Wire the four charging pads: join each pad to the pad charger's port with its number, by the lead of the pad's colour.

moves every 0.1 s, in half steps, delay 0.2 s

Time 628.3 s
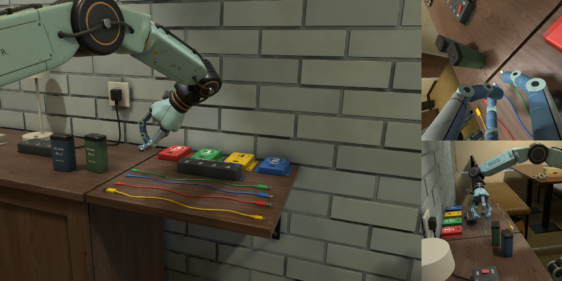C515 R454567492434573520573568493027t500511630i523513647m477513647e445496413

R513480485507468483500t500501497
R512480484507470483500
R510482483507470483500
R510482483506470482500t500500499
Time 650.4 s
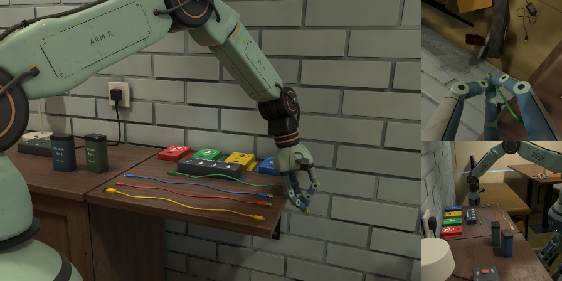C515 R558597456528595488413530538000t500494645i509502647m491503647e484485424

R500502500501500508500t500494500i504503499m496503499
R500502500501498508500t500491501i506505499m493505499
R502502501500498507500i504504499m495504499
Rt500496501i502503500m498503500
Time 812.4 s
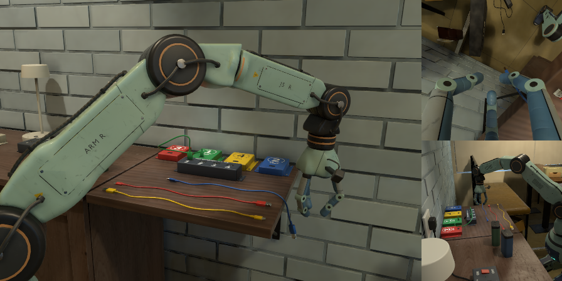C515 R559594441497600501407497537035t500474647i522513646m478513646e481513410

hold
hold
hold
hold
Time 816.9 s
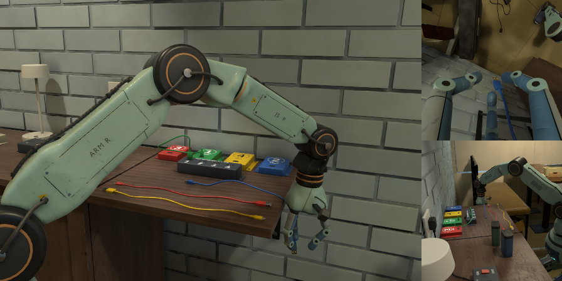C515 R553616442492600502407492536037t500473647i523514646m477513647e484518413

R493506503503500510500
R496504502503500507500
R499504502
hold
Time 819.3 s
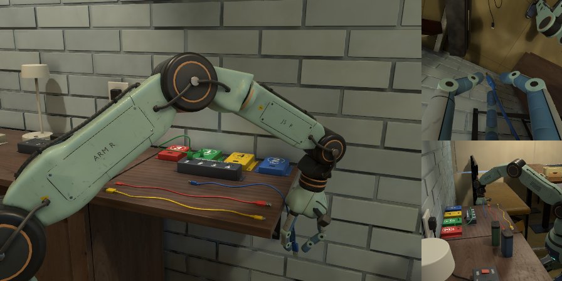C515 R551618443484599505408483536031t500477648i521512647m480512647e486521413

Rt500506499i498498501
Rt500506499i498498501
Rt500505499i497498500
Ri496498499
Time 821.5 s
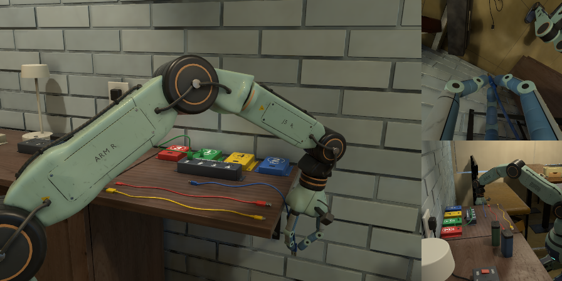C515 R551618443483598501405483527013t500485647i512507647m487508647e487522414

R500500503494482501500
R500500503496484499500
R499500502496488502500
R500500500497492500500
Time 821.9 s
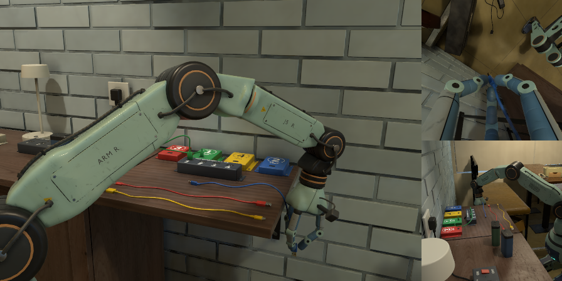C515 R551618443482598495403482514013t500485647i512507647m487507647e488525415

R500500500498496499500
R500500500
hold
hold
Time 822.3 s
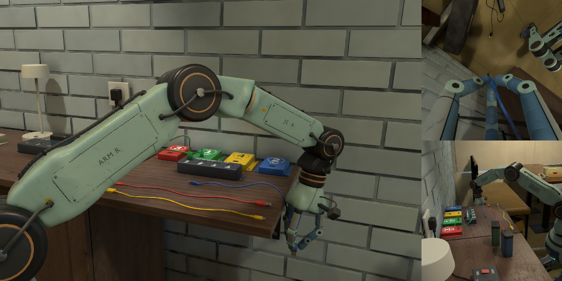C515 R551618443481598493402482511013t500485647i512507647m487507647e488526416

hold
R500500497
R498500496
hold
hold
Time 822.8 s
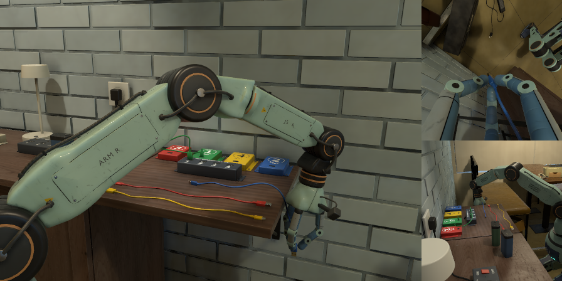C515 R551618443481598493402482511013t500485647i512507647m487507647e488525415

hold
Rt500496500i504502500m497502500
hold
hold
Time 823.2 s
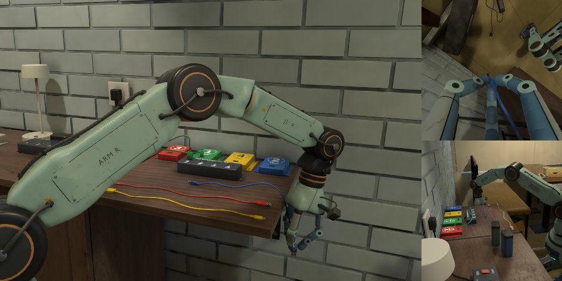C515 R551618443481598492402482511014t500485647i513507647m487507647e488525415

hold
hold
hold
hold
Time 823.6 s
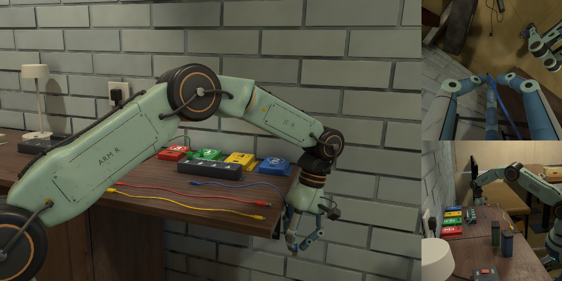C515 R551618443481598492402482511021t500481647i516509647m485509647e488525415

hold
Rt500506500i494497500m505497500
hold
Rt500506500
Rt500506499i494497499m505497499
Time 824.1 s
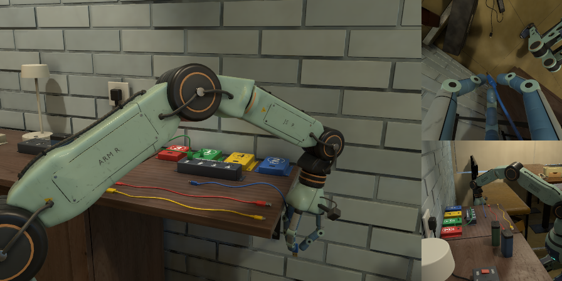C515 R551618443481598492402482511016t500484647i514508647m486508647e488525415

Rt500501500i499499499m505497500
Rt500501499i497498498m502499499
Rt500504498i493496496m505497497
Rt500507496i490495494m508496494
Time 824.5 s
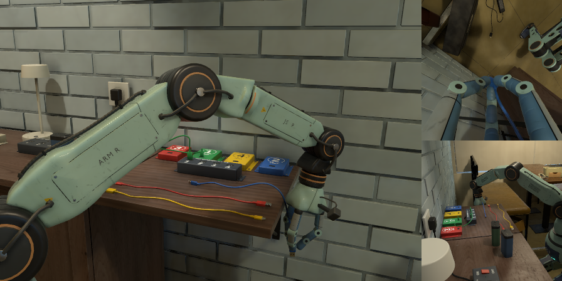C515 R551618443481598492402482511008t500489647i511506647m490505648e488525415

Ri490495495
Rt500505497
Rt500505498
hold
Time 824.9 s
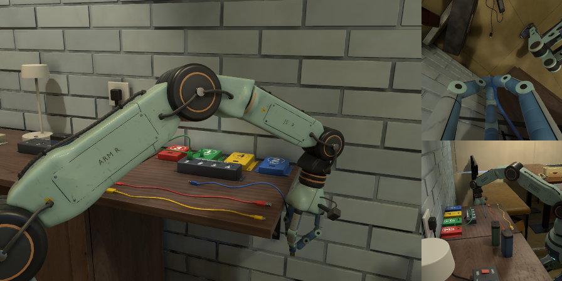C515 R551618443481598492402482511005t500490646i510505646m491505646e488525415

hold
hold
hold
hold
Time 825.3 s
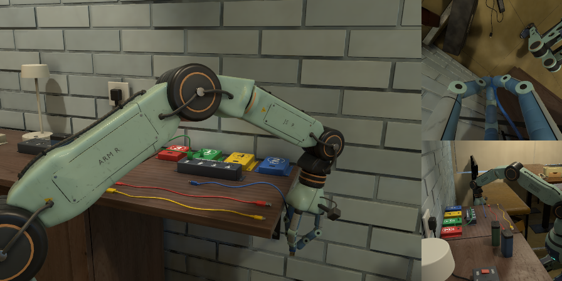C515 R551618443481598492402482511005t500490646i509505646m490505646e488525415

R508498496
R521496491
R531494488501510496500
R537490487503520492500
R538484485504524491500
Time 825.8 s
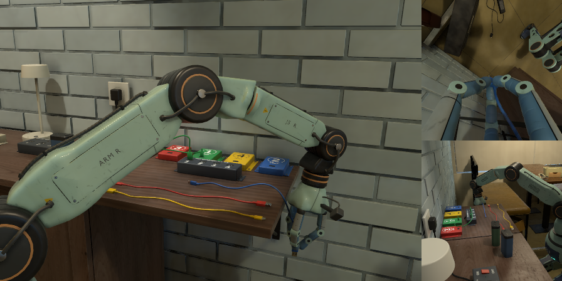C515 R554617441482598493402482512005t500490646i509505646m490505646e490527414

R542480483504528488500
R539478484504528488500
R535476486504528488500
R531474488504528488500
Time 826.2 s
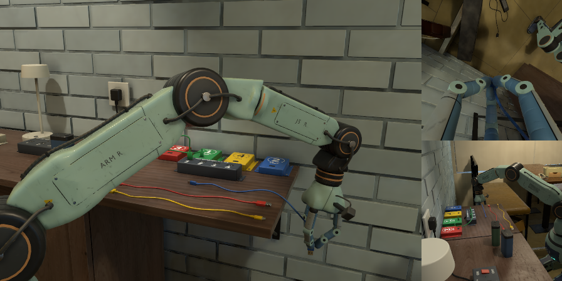C515 R563613438488599498405489530005t500490646i509505646m490505646e492526411

R527474490504526488500
R524474490504526491500
R522474494503522492500
R515480496503518492500
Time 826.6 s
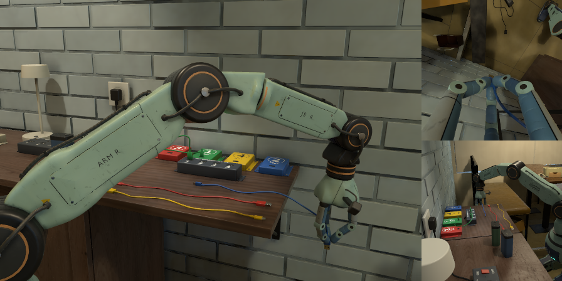C515 R570608435497600503413496549005t500490646i509505646m490505646e491524408

R510486497502512494500
R504492498500506497500
hold
hold
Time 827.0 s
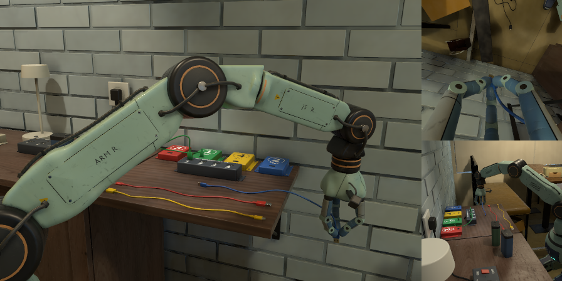C515 R573604435502600505419499559005t500490646i509505646m490505646e491522407

hold
R500498500
R500490500e501492498
R500480500e501482496
R500468500e502472494
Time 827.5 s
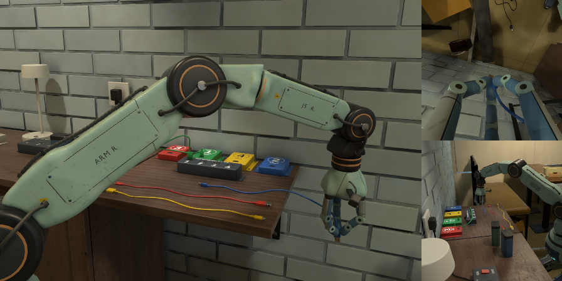C515 R573603435502600504420499559005t500490646i509505646m490505646e490521407

R498458499e501464491
R498448499e500458490
R500448500e500460490
R502452501e501460491
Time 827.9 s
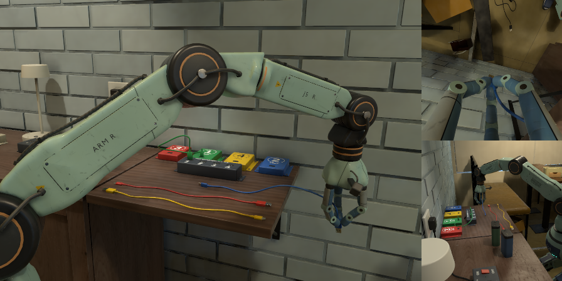C515 R573595434502600504420499560005t500490646i509505646m490505646e490513405

R500456500502500501500e503460492
R500458500e503460492
R500460500e502460494
R502458501e501460496
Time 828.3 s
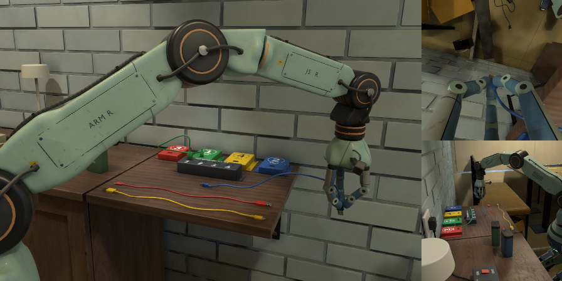C515 R573584434502600505420498560005t500490646i509505646m490505646e491505404

R502456501e501458496
R499458502e500458497
R499460502e500458497
R500458500e500460497
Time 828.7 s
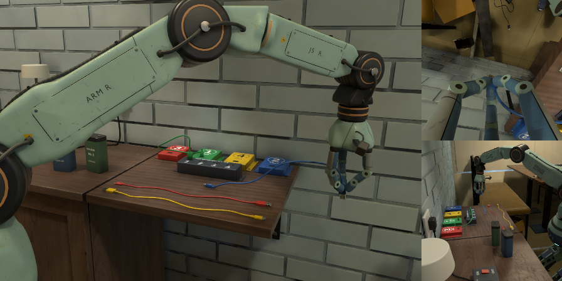C515 R573575435502600505420498560005t500490646i509505646m490505646e491495403

R500460500e501462498
R500460500e500460500
R502462501e500460500
R502460501e500458500
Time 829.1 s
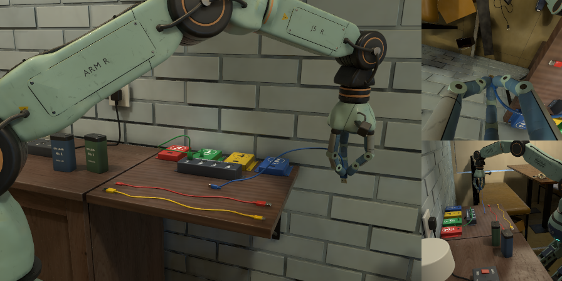C515 R573565435502600505420498560005t500490646i509505646m490505646e492487402

R500458500e500456500
R500464500e499456502
R500472500e500462503
R500484500498500499500
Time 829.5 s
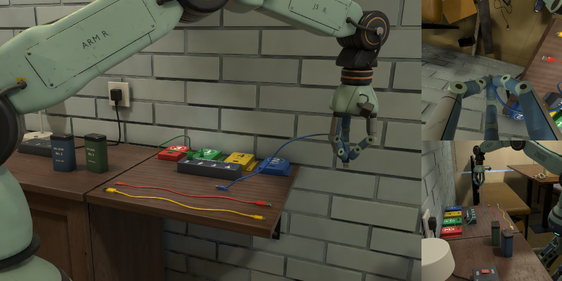C515 R573556435502600505420498560005t500490646i509505646m490505646e492477402

hold
hold
hold
hold
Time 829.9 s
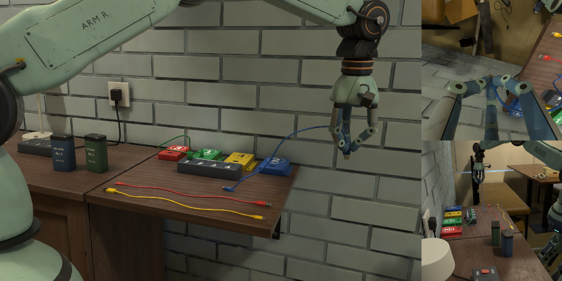C515 R573554435502600504420499560005t500490646i509505646m490505646e492475402

R503484500502508501500
R507468497504516501500
R511454495504522501500
R515444493506530502500
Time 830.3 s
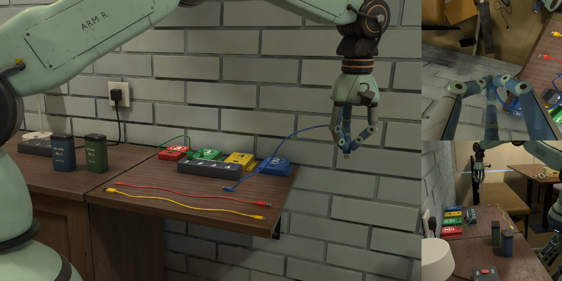C515 R574551435502600505422499563005t500490646i509505646m490505646e492474402

R512444494509534501500
R508448496507532500500
R504454498506532502500
R503460500506534502500
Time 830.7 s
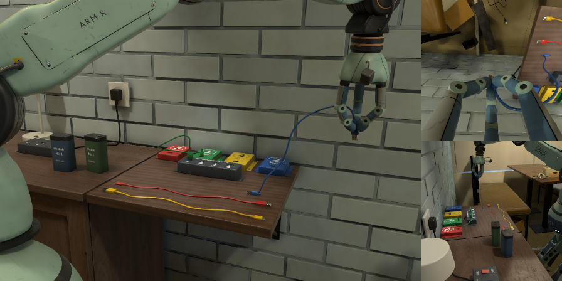C515 R576540434504599510438494579005t500490646i509505646m490505646e492473399

R503466500505534504500
R502470501505532504500
R500472503505534504500
R499474504505532504500
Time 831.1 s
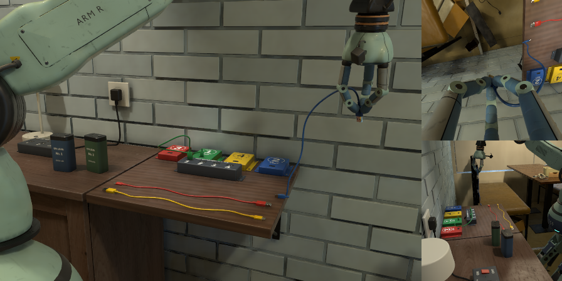C515 R577531433505599513461490591005t500490646i509505646m490505646e492472398

R500478503505532504500
R502480501504534505500
R502482501504534505500
R502488501505532504500
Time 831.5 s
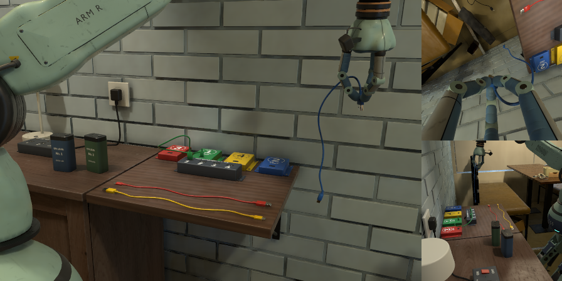C515 R577526434506599515486486598005t500490646i509505646m490505646e492471397

R500492503505532504500
R500498503502534504500
R499504504502534504500
R499510504502534504500
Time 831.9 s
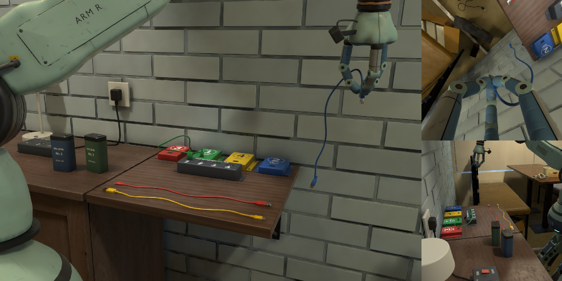C515 R577523435506598516511483598005t500491646i509505646m490505646e491471397

R499514504499532504500
R498518506499532504500
R497524508499534504500
R497524508501534506500
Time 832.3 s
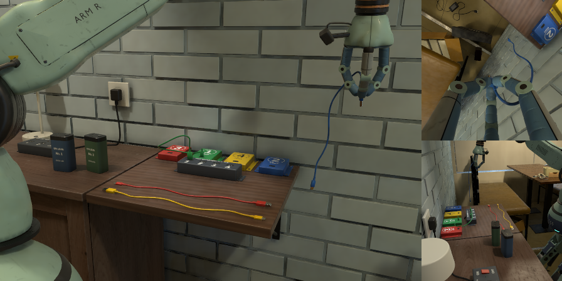C515 R577526436507599515537484592005t500491646i509504646m490505646e491470398

R499526509502532504500
R499530509500534503500
R496530509499534504500
R494530508501532506500
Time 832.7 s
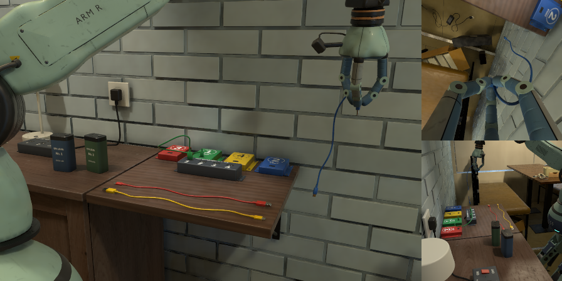C515 R577532437507599514559485579005t500491646i509504646m491505646e490471400

R493530510499532504500
R492528511500534503500
R493526513500534503500
R493524513501534506500
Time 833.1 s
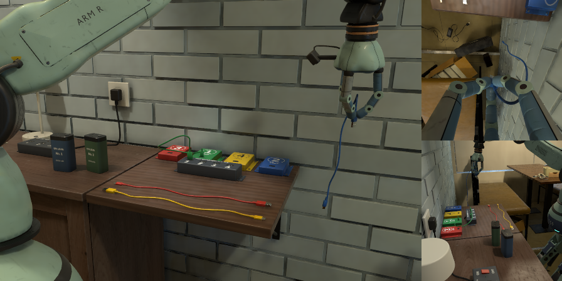C515 R575539439507599511578487561005t500491646i509504646m491505646e490471402

R491524513500534503500
R488522513500532500500
R485520514502532501500
R483522517500534503500
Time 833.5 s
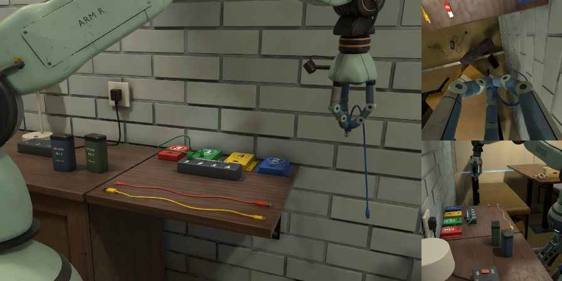C515 R573544442508599510592489539005t500491646i509504646m490505646e488471404

R478522521499534502500
R474520523500534500500
R471518523502534501500
R472518522500534503500
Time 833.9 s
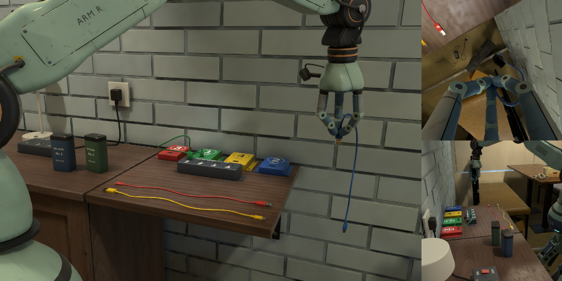C515 R569549446509599508599490514005t500491646i509504646m490505646e485470406

R473518520499530502500
R475516521500528500500
R481512516500522500500
R487508511500514500500
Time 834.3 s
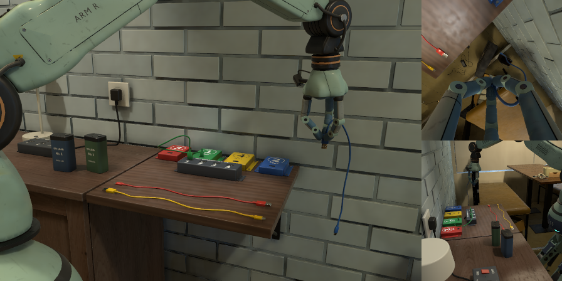C515 R563553451510599505599491489005t500491646i509504646m490505646e482468409

R494504505502508501500
hold
R500500500500500500500
hold
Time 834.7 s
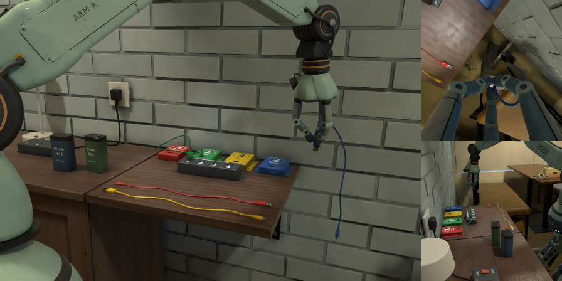C515 R561555453510599505597492479005t500491646i509504646m490505646e481468410

hold
hold
hold
hold
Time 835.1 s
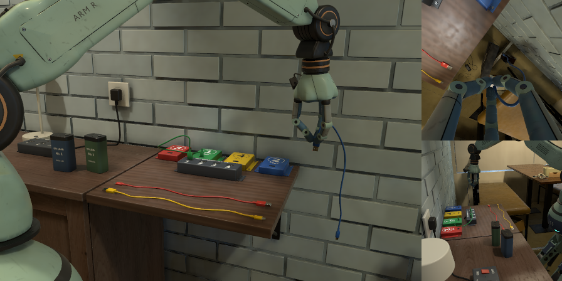C515 R561555453510599505598491480005t500491646i509504646m490505646e481468410

hold
hold
hold
R486502502500502500500
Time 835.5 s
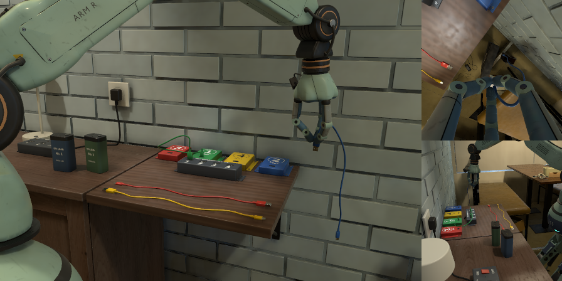C515 R561555453510599505598491480005t500491646i509504646m490505646e481468410

R470504508498504499500
R456506513498504499500
R447510516498506499500
R443510518498508499500
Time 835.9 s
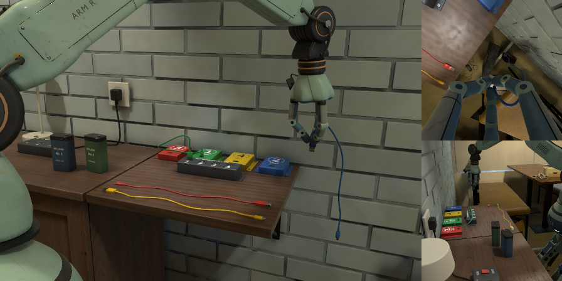C515 R556555454510599504597491478005t500491646i509504646m490505646e478464411

R440510518498508499500
R441512517497508500500
R443514518497508500500
R443512521498506499500
